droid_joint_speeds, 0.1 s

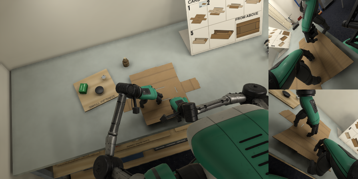R joints 59 27 -70 130 27 -113 86, 375 -14 30, -6 1 -100, 99 -13 -6, 20, tips 16 22 107, 17 70 107, 6 44 74, -10 40 66, -21 39 60. L joints 54 32 -43 94 83 -86 -53, 478 67 16, 2 0 -100, 13 99 0, 65, tips 15 -5 124, 22 -85 125, 6 -85 125, -10 -41 65, -21 -39 59. Torso joints 230. Base. Camera -3 251 1082, 48 -12 -87, -39 -91 -10

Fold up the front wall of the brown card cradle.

[0.04, -0.04, 0.22, -0.14, 0.32, -0.07, -0.15, 0.96, 0.000, 0.000, 0.000, 0.000, 0.000, 0.000, 0.000, 0.000, 0.000, 0.000, 0.000, 0.000, 0.000, 0.000, 0.000, 0.00, 0.00, 0.00, 0.00, 0.00, 0.00, 0.00, 0.34, 0.000, 0.000, 0.000, 0.000, 0.000, 0.000, 0.000, 0.000, 0.000, 0.000, 0.000, 0.000, 0.000, 0.000, 0.000, 0.000, 0.000, 0.000, 0.00]
